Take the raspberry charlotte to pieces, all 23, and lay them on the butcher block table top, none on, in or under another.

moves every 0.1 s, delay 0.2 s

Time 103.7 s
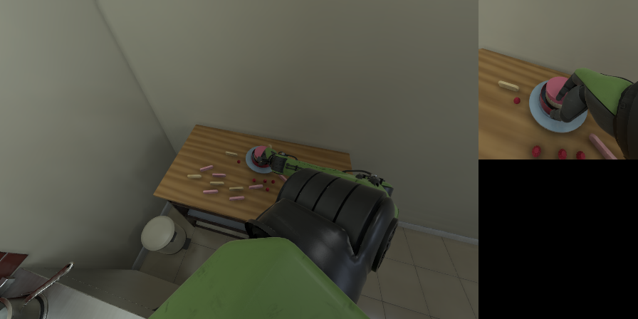C554 R532676376466592518533494594014t515527625i515567626m506544573r490540565e589604296

R533490541505524507500
R527497533504523509500
R515500519503515506500
R506499508501506502500
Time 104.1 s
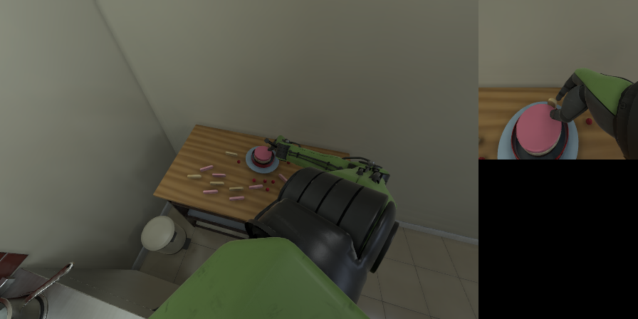C554 R547671395467588535563492577014t515527625i515567626m506544574r490540565e588600304

hold
hold
hold
hold
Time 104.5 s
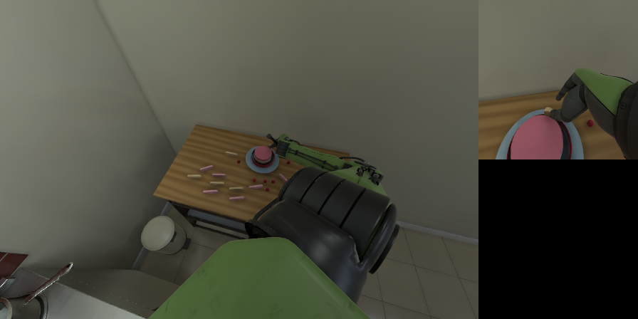C554 R550671399468586540570494571014t515527625i515567626m506544574r490540565e585602305

R494509505t500506500i500493500
R490517509499499501500
R490517508498500501500t500506500i501492500
R495511504t500506499i501492499
R499506501t500505500i501492500
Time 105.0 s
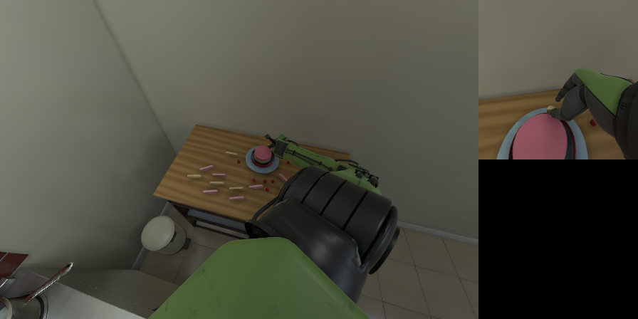C554 R548674400467586539570495571007t515531625i515562626m506544574r490540565e581606305

Rt500500499i501496499
Rt499504499i501493497m500500499r500500499
Rt498504498i501492496m500500497r500500497
R500502501i501494497
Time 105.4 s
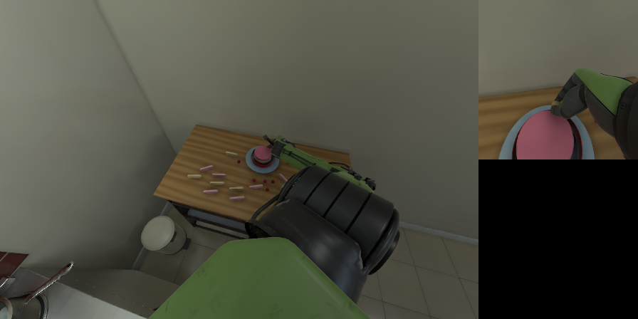C554 R547677402467586538570496571001t517535625i516558627m506544574r490540565e578609306

Rm500500497r500500497
R501499501t497505499m500500497r500500497
R501483501502500499500
R502467499503499496500m500500497r500501498
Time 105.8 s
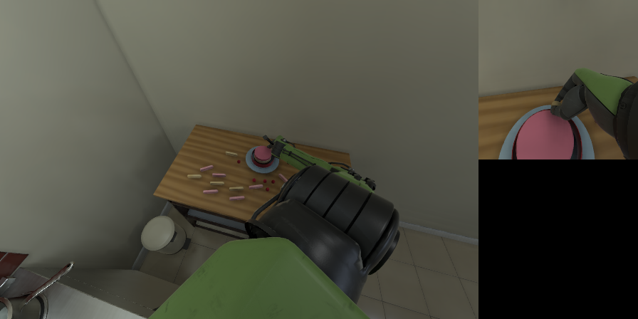C554 R546677402467586538570496571001t517535624i516557626m506544571r490540562e578609305

R507467491501494488500t500505499
R514481481497490480500m500500498r500501499
R520498474493489476500t501506498
R524512471489490475500m500500499
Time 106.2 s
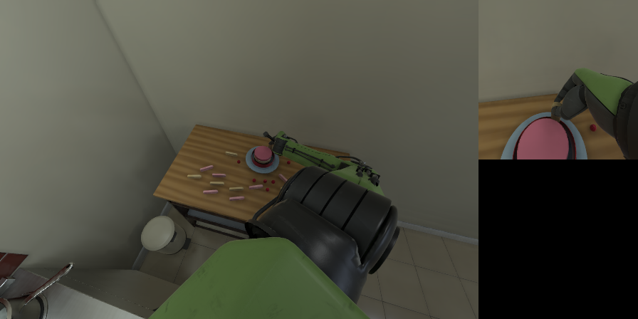C554 R548667400472588539567489573002t514534624i516557626m506544568r490541560e585601306

R527521468487491475500t502505498i501495498
R528525466485492476500t501504499i500496498
R530527464483492477500m500500501r500500501
R530529464482493478500t501505499
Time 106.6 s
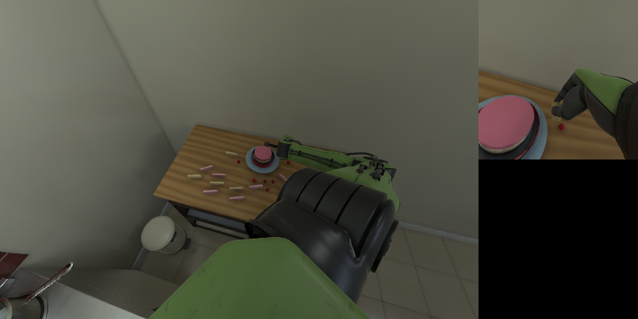C554 R559670388501597523549479585002t514533624i516556626m506544567r490541559e590596304

R524533472484495484500i501496499
R515536481486497490500
R504536492490499497500
R497533499493500501500
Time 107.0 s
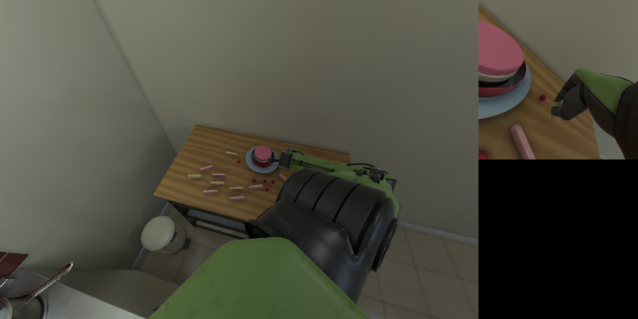C554 R572683373529596502535488593002t515533624i516557625m506544568r490542560e589601299

R495526502496500502500
R497519502497500502500
R499510501
hold
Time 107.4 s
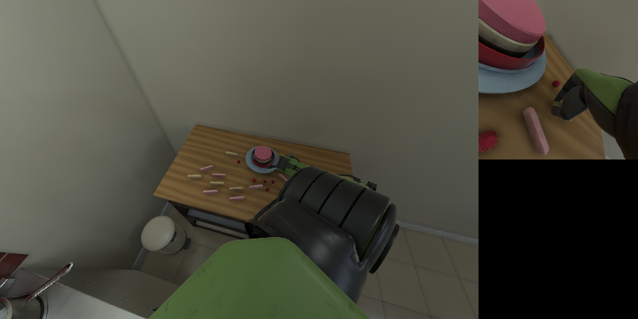C554 R573696371530595491534499594002t515534624i516557625m506544568r490542560e581612296

hold
R500501500t501503499i500497499
Rt500501500i500499500
R500500500t500499500i500501500
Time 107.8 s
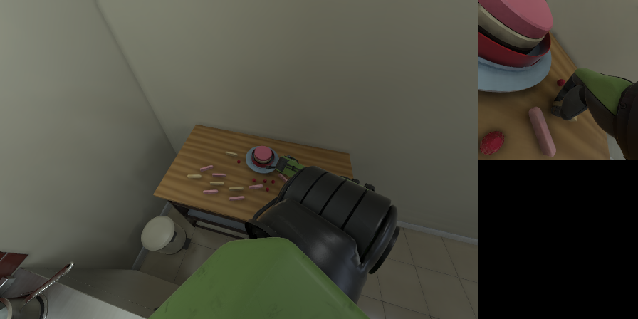C554 R572699371529595489534500594002t515534624i516557625m506544568r490542560e578613296

R500498500t500498500i500502500
R500488500501500499500t500497500i500504500
R497477501502501497500t500496500i499505500
R487465507504504497500t500495500i499508500m500500502r500499503
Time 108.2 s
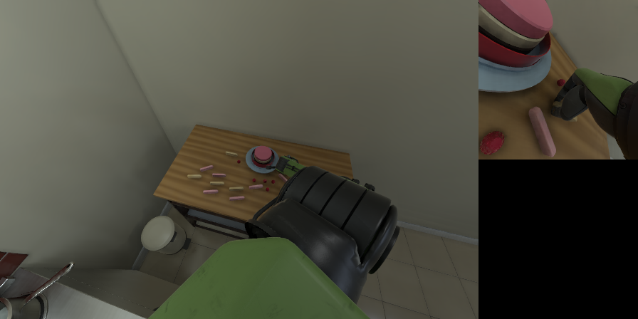C554 R572699371529595489534500594004t515532624i516558626m506544568r490542560e579613296

R474459515506507499500t500497500m500499504r500499504
R460463522507510504500m500499505r500499504
R452471528508513509500r500500503
R449477530508514513500m500500502
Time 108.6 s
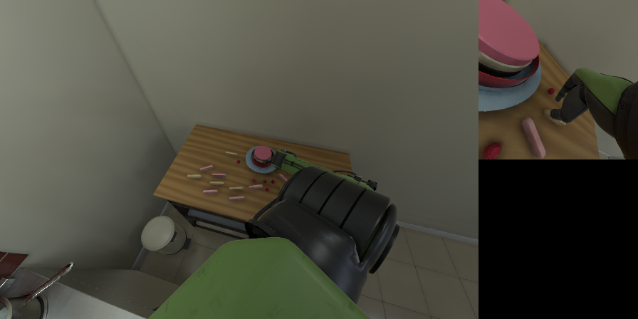C554 R567686374531595493539494592012t515527624i515565625m506544570r490541563e581609299

R450480530507514514500m500500502
R456488526505513514500
R464497521503511512500
R479501512502506508500
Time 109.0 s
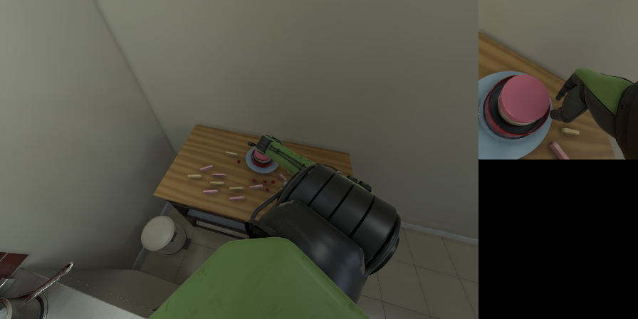C554 R546675386514599499557492582013t515527624i515567625m507543573r490541565e568615307

R492500505501502503500
hold
hold
hold
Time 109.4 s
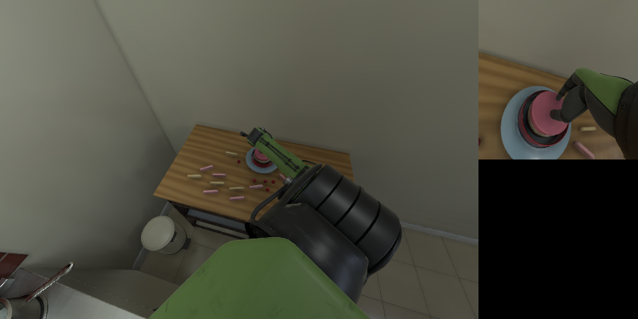C554 R536675392503600501566497575013t515527624i515567625m507543574r490541565e559617311

hold
Rt500499500i500502500
Rt500491502i500512502m499501511
Rt500477502i501524502m498514534
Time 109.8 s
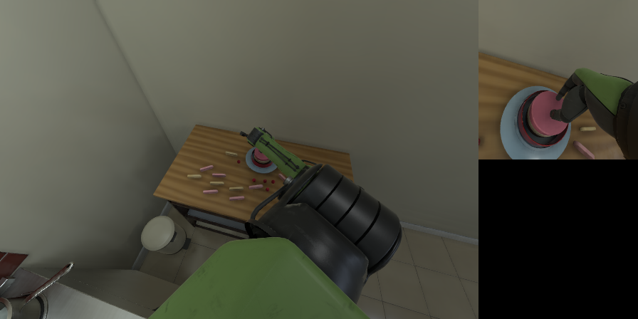C554 R536675393503600501566497575013t515527624i515567625m507543574r490541565e559617311

Rt500467499i504531499m498542547
Rt501470497i507526497m499554538
Ri507516497m502548517
Rm502528502
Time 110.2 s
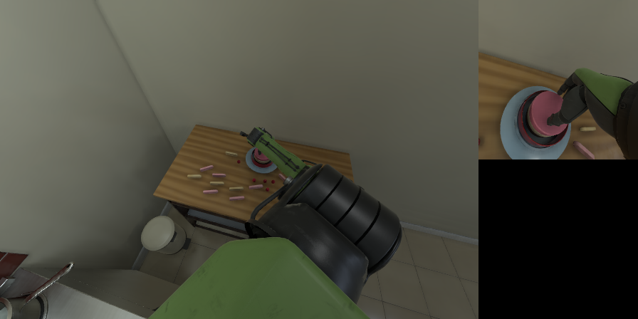C554 R535674393503600502566497575051t515506626i517590627m505556609r490541565e559617311

hold
hold
R500507499500500501500
R501515499499500501500
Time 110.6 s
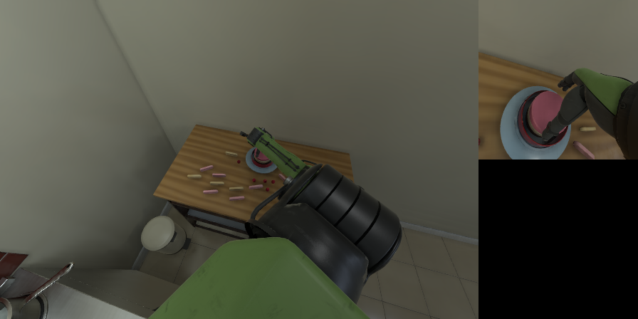C554 R536675392503600501566497575096t515488623i523605625m506605625r490541565e559617311

R501517499499500501500
R500513500499499501500
R499508500500499501500
R500504500
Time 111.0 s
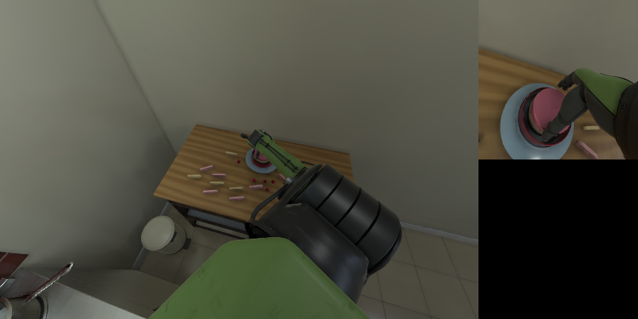C554 R536679392501600500566499575096t515487623i523605625m506606625r490541565e558618310

hold
Rt499501500
hold
hold
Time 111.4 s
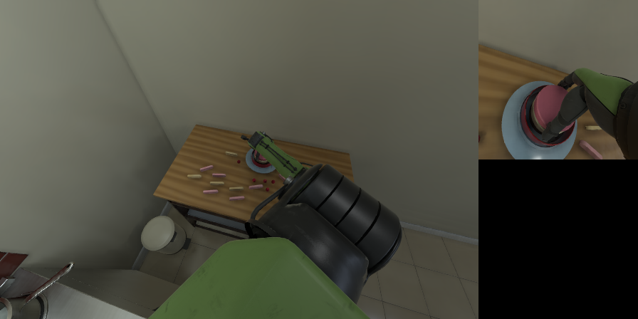C554 R536682392500600500565500576096t515487623i523605625m506606625r490541565e557618310

Rt500505502i500497501m500497501
Ri500495501m500494501
Ri500498500m500495500
Ri500501500m500496500
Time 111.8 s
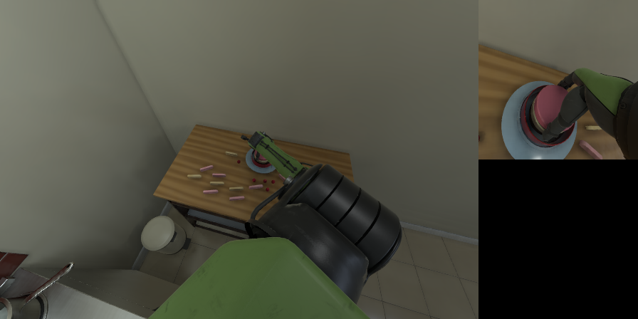C554 R536681392500600500565500576096t515489623i523604625m506605625r490541565e557618310

Rt500504501m500496499
Rt501500500m500495500
Rt500504501i500498500m500498500
Rt500510503i500495502m500496501r500500498
Rt500517504i500494502m500494501r500500497
hold
Ri500494501m500493500r500500497
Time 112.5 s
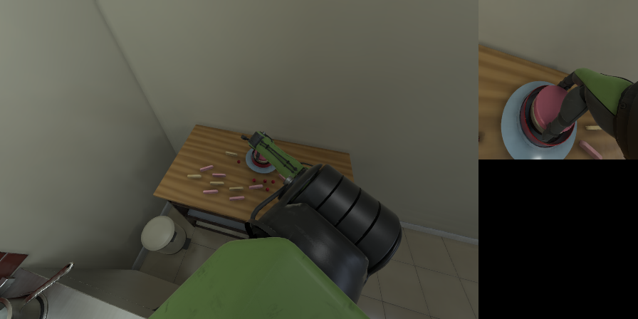C554 R536681392500600500565500576096t515488623i523602626m506600625r490541565e557618310

Rr500500497
Rt500514503
R501500499r500501497
R506494492501500498500
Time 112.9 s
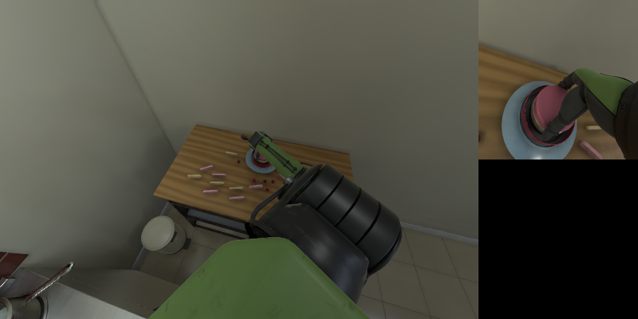C554 R536681392500600500565500576096t515489623i524602625m506600625r490541561e557618310

R514486483502500496500
R526489471503500495500r500501498
R537498461503499495500
R542506455502498495500
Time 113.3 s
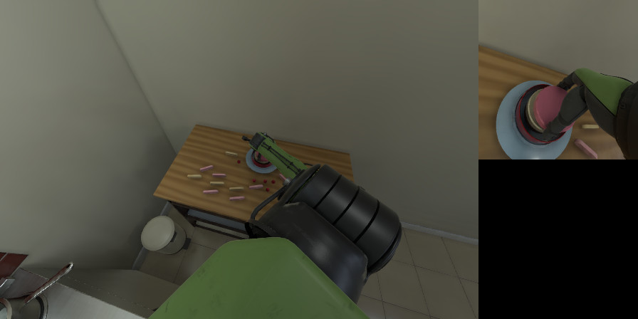C554 R539679389503600502565497576096t515488623i524601626m506599625r490542558e563617307

R543509454501497496500
R542510454500497496500
R542510454498497497500
R542511455497498498500
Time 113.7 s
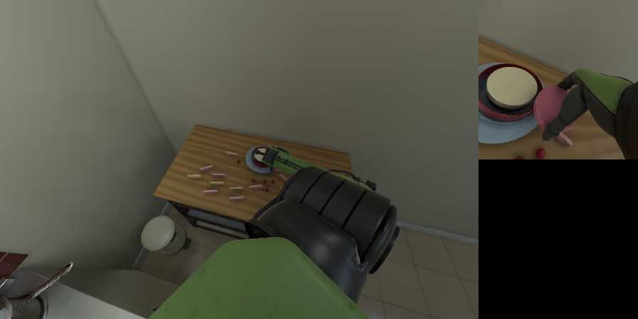C554 R556680372510599506563489577096t514488623i524601626m506599625r490542557e583609298

R542512456496499499500
R538514460496502501500
R533518465496505503500
R524523474498508506500t501516504i499496501r500501499
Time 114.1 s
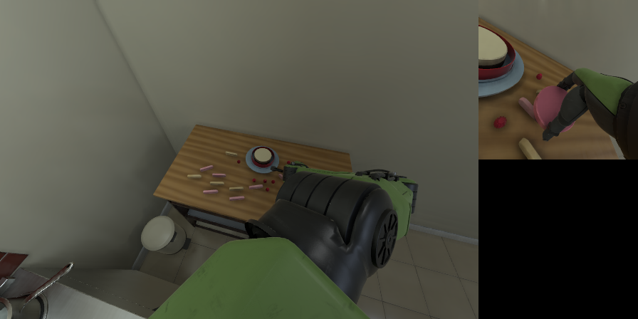C554 R574684353513599503560490580096t514488623i524601626m506599625r490542557e598594292

R515527483500510509500
R508525492501508508500
R502520497500505505500
R500512500
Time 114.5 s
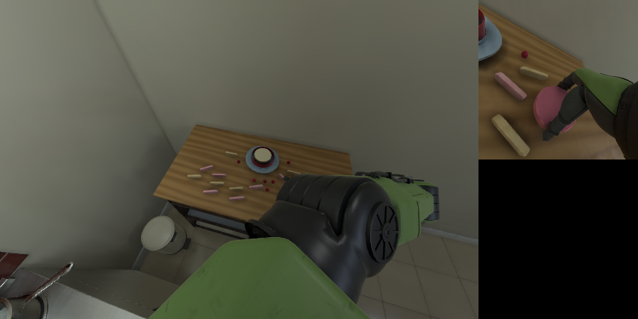C554 R585693342505600500568497573096t514488623i524601626m506599625r490543556e601592285

hold
R499500500
hold
Rt501514503i499496501m501495500
